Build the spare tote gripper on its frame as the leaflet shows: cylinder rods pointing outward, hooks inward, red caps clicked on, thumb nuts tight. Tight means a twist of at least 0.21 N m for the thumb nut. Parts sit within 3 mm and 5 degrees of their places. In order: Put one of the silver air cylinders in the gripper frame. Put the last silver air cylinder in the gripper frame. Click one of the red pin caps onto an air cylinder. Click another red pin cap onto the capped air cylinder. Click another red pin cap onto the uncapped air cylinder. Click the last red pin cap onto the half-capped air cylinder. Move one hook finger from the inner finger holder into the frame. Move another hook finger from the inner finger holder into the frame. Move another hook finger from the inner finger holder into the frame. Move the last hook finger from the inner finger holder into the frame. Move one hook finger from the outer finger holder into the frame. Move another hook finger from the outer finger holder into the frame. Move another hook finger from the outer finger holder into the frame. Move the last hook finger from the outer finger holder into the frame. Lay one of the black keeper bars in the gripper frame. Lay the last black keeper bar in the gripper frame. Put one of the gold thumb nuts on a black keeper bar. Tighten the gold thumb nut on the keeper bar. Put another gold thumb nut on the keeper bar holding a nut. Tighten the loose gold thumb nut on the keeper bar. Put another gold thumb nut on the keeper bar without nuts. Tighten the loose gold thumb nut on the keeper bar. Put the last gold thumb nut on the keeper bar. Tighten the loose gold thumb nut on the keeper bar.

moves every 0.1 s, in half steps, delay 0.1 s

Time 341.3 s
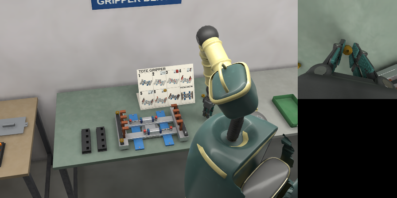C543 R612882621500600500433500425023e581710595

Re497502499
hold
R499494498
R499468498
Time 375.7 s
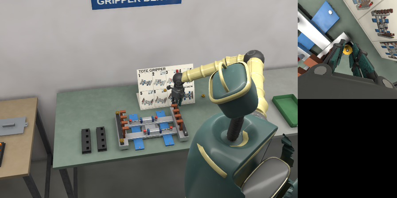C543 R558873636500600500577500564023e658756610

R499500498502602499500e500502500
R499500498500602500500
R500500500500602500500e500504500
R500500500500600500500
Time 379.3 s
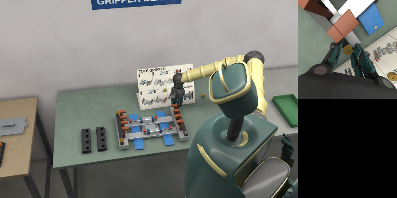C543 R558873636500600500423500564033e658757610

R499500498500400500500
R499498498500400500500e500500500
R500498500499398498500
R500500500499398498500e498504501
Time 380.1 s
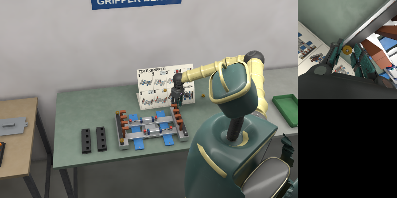C543 R558874636500600500434500425033e658757610

R499498498499400498500
R500500500500400500500
R500498500500398500500e500500500
R499498498500400500500
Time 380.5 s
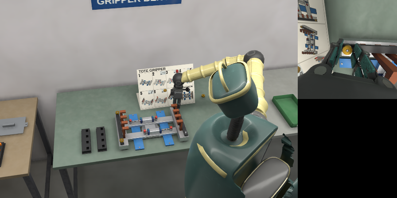C543 R558873636500600500505500400033e658757610

R499500498500400500500e500502500
R499498498499400498500
R499500498499398498500e500500500
R497498499500398500500
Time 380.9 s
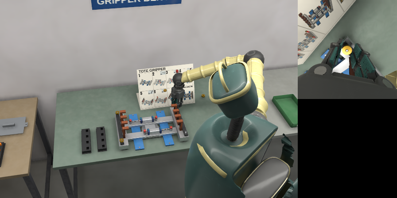C543 R558873636500600500574500433033e658757610

R502500499500400500500e500502500
R500498500500400500500
R499500498499400498500e498504501
R499498498499400498500
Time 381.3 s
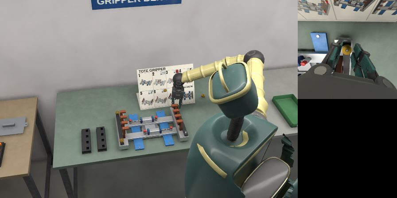C543 R558873636500600500600500503033e658756610

R499500498498400501500
R499498498498404501500e500500500
R499498498500426500500
R500500500500454500482
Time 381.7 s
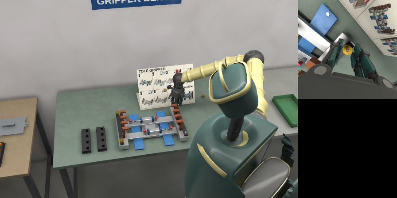C543 R558874636500600500572500569033e658756610

R500498500500476500500
hold
hold
hold
hold
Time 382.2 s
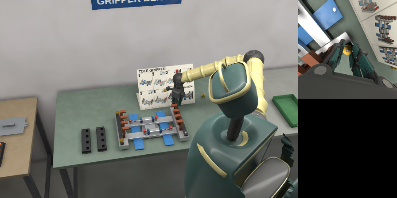C543 R558874636500600500561500579023e658756610

R499498498500544500500e500502500
R499498498502588499500e500504500
R499498498502602499500
R499498498500602500500e498502501
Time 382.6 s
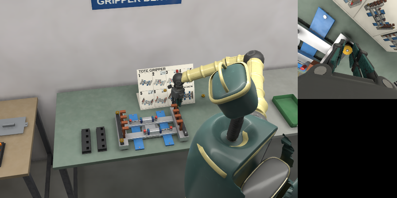C543 R558874636500600500588500547023e658756610

R499498498500604500500
R501498497502602499500e500500500
R501498497502602499500
R501498497500602500500e500502500
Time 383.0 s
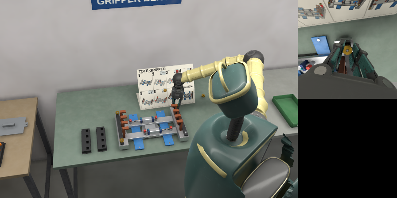C543 R558874636500600500596500471023e658756610

R499498498500602500500
R499498498502602499500e502502499
R501500497502604499500
R501498497503602501500e506504500
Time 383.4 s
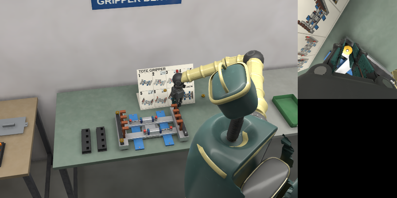C543 R558874636501600500547499412023e658757610

R501500497503602501500
R501500497500602500500e500500500
R501500497500604500500
R501500497500604500500e502502499
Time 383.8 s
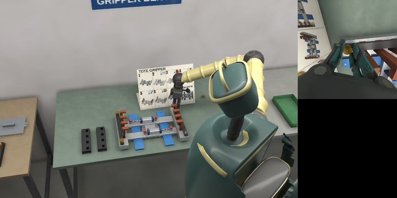C543 R558874636500600500471500404023e658757610

R501500497500602500500
R501500497502602499500e500502500
R501500497502600499500
R501500497500594500500e500502500
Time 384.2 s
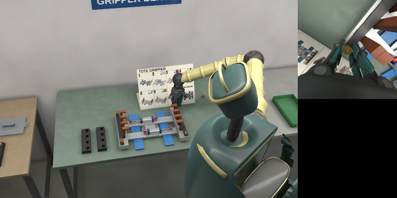C543 R558874636500600500412500452023e658757610

R501500497500572500500
R501500497500546500500
R501500497500522500500
Re502504499
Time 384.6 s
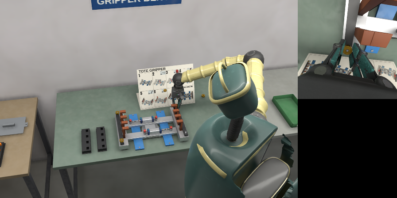C543 R558874636500600500400500498023e658757610

hold
hold
hold
R501498497500526500500
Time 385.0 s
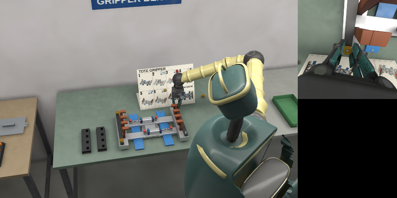C543 R558874636500600500400500499023e658757610

R501498497500550500500
R501498497500536500500
R501498497500512500500
hold
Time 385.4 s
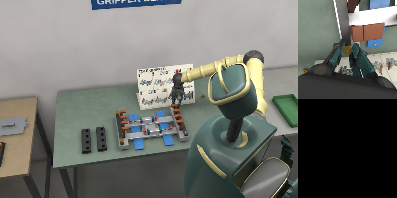C543 R558874636500600499402500522023e658757610

hold
hold
R501498497500528500500e502504499
R501498497500550500500
R501498497500538500500
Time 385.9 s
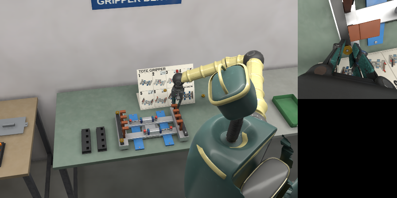C543 R558874636500600499406500535023e658757610

hold
hold
hold
hold
R499498498502544499500e500504500
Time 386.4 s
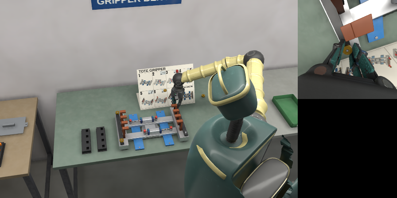C543 R558874636500600499411500545023e658757610

R499498498502584499500
R501498497500578500500
R501500497500556500500e503502501
R501500497500534500500
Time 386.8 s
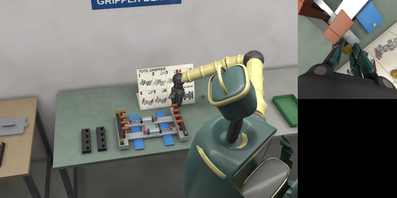C543 R558874636500600500440500580025e658757610

hold
hold
hold
hold
R499498498500498500515
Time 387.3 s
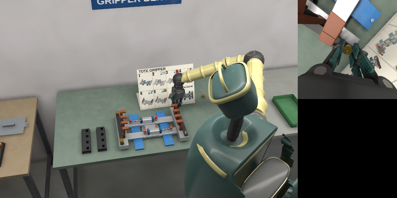C543 R558874636500600500449500586024e658757610

R499498498500498500509
hold
hold
hold
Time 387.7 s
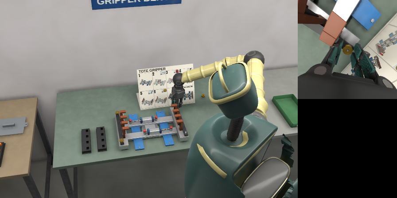C543 R558874636500600500449500586033e659757610

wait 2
R499500498500518500500
R499500498500532500482
R500498500500524500500
R500498500
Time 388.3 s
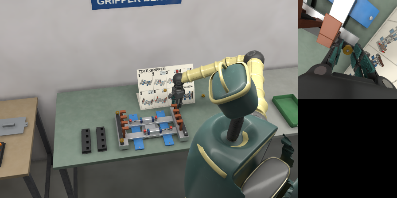C543 R558874636500600500459500591030e658757610

hold
R499498498500504500500
R499498498500528500500
R499498498502550499500e500502500
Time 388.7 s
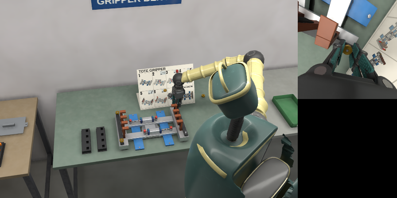C543 R558874636500600500464500593023e658757610

R499498498502538499500
R501498497500516500500
hold
hold
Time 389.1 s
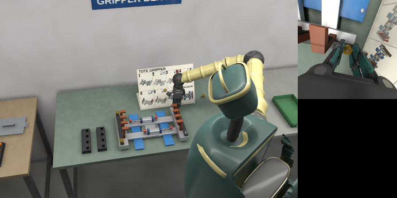C543 R558874636500600500487500599023e658757610

hold
R499498498500502500515
R499498498500502500510
hold
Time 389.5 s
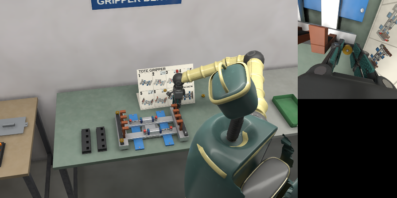C543 R558874636500600500488500599037e658757610

hold
hold
hold
R499500498500478500500
R499500498499440498500e498502501
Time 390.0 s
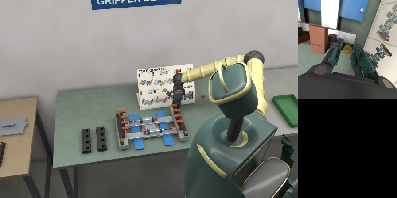C543 R558874636500600500488500599033e658757610

R500498500499416498500
R500498500500408500500
R499498498500408500500e500502500
R499500498500408500500
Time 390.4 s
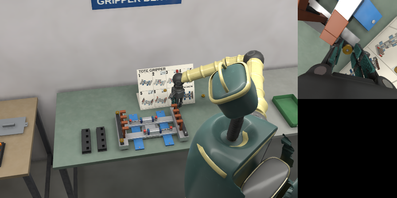C543 R558874636500600500437500578033e658756610

R499500498500410500500e500500500
R499498498499408498500
R501498497499420498500e500502500
R500498500500440500500
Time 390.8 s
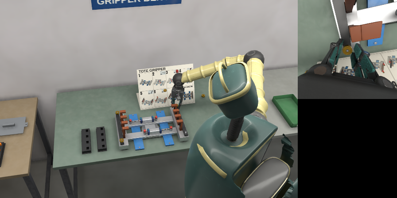C543 R558874636500600500402500518033e658756610

R500500500500464500482
R497498499500486500500
R499500498
hold
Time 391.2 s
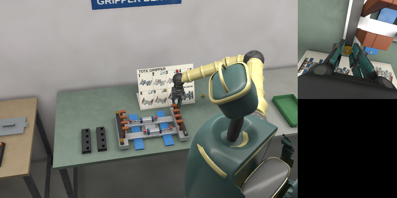C543 R558874636500600500401500488023e658757610

hold
R499500498500500500491
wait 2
R499500498500528500500
R499500498500550500500e498504501
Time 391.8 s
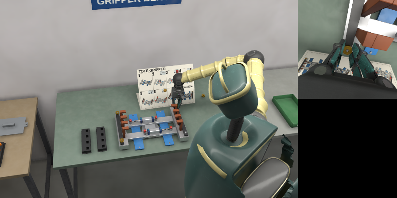C543 R558874636500600500401500490023e658757610

R499500498500540500500
hold
hold
hold
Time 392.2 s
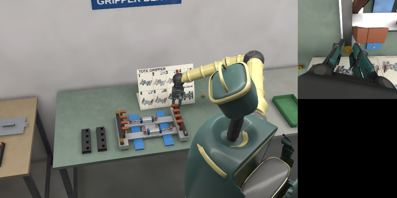C543 R558874636500600500401500511024e658757610

hold
R499500498500504500515
R499500498500504500508
hold
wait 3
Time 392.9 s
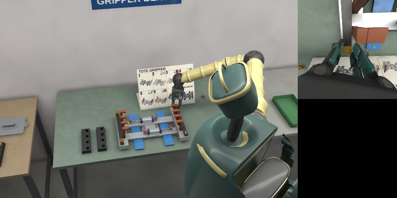C543 R558874636500600500401500511032e658757610

R500498500
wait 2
R499498498
hold
R499486498500498500500
R502464499500496500500
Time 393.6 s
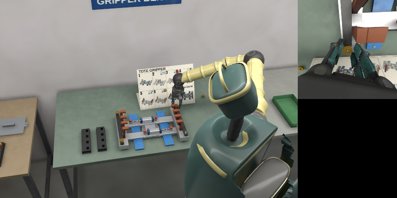C543 R558874636500600500401500512033e658757610

R525458499500488500500
R561466498500472500500
R592484502499456498500e589506469
R610500510499442498500e599518461
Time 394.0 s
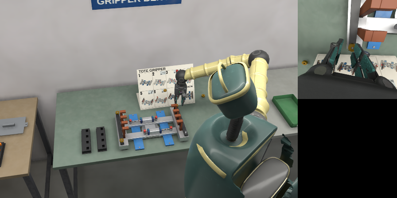C543 R564866636500600500400500501033e667754607

R613512524499434498511
R610518538499428498500
R599520548499426498500
R585522556499428498500
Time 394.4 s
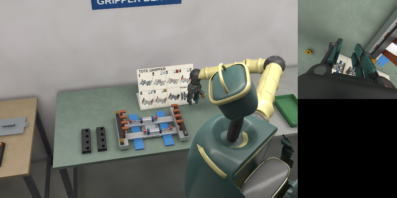C543 R589868641500600500411500454043e687758598

R568522562499434498500
R556520569500438500500
R543520569500444500500
R533520567501452497500
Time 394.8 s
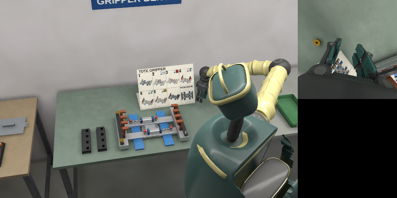C543 R605873655500600499446499416044e692760595

R526518565501456497500e476506515
R519516563502458499500
R513516559502464499500
R509514552502472499500
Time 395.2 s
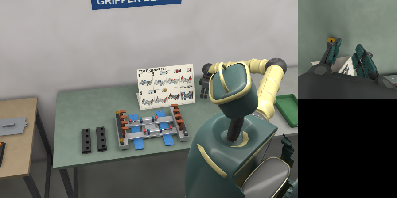C543 R612878670500600499478499402044e687761599

R505514543502478499500
R502514533502482499500
R499512522502488499500
R500510511502492499500
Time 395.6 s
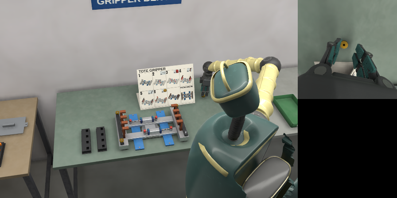C543 R614882681500600499496499400044e680762602

R496504501
R495500498
hold
hold
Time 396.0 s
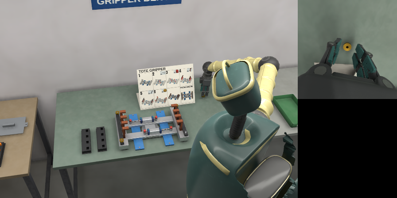C543 R614884683500600500500500400044e678762603

hold
R498498494500498500500
hold
hold
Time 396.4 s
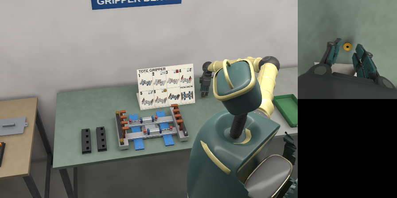C543 R614884683500600500500500400044e678762603

hold
hold
hold
hold
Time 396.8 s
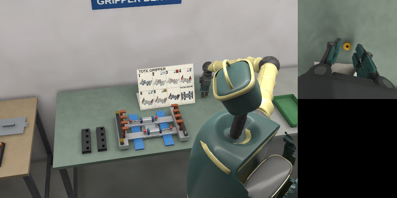C543 R614884683500600500501500400044e678762603

R499502496
hold
R501502497
hold
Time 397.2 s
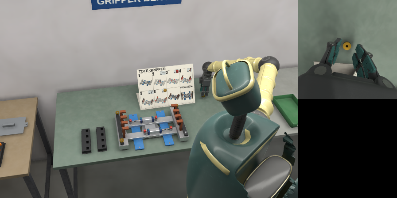C543 R614884682500600500501500400044e678762603

hold
R499518498
R499534498
R499536498
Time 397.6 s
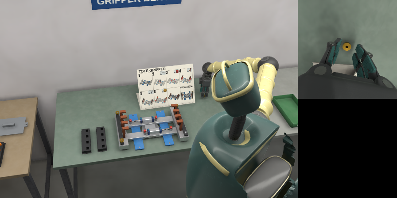C543 R614886682500600500501500400044e677762603

R499530498
R499520498e492518501
R501512497
hold
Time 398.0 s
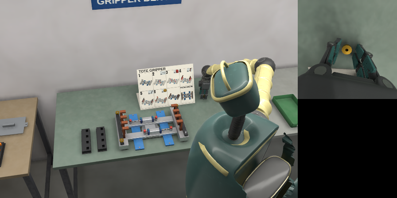C543 R614892682500600500501500400044e674765605

R499504498
hold
hold
R499498498500500500471
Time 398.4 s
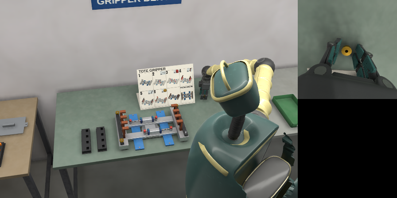C543 R614893682500600500501500400044e674766605

hold
hold
hold
hold
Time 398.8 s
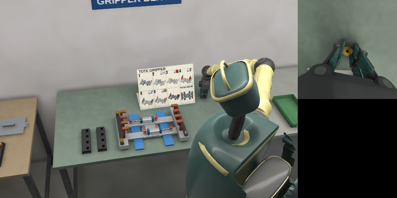C543 R614892682500600499501499400023e674766605

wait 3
R499476498
R499452498
R499446498
R501454497
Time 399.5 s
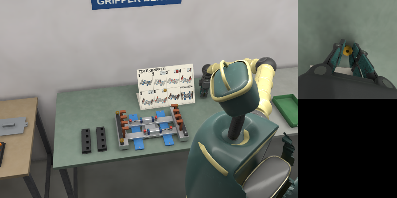C543 R614888682500600500501500400023e676764604

R499472496
hold
hold
hold
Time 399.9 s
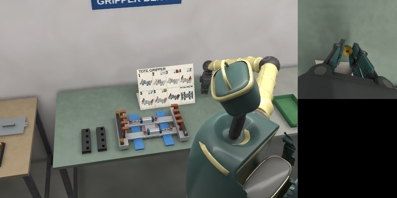C543 R614881682500600500501500400023e679761603

hold
hold
R497498497
R496498495
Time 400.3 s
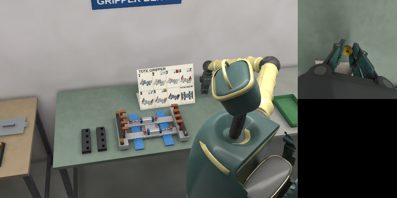C543 R614881682500600500501500400023e679761603

hold
hold
hold
R501484485500492500500
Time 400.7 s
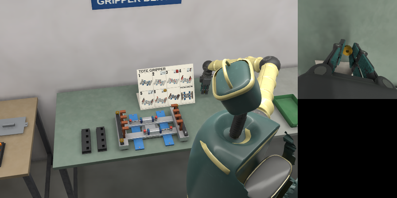C543 R614881682500600500501500400023e679761603

R503470469500480500500
R508466448500468500500
R511472427500458500500e560506467
R510476411498446501500e569514462
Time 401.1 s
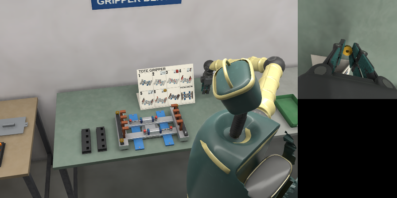C543 R615876676500600500515500401023e686760599

R508480401497434499500e567516458
R505482398497426499500e561516458
R499486400497424499500
R493488396497418499500
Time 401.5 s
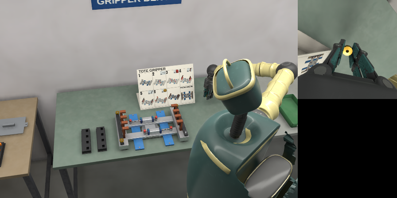C543 R617871656500600501559501419023e702762589

R487490392497412499500
R480490390497406499500
R471490387496400500500
R463490388496398500500
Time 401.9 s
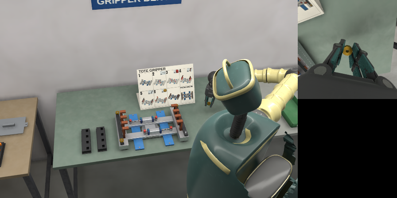C543 R614868633500600501596500473023e712765581

R454490389497398499500
R444492391497400499500
R437492395497404499500
R429494402497410499500
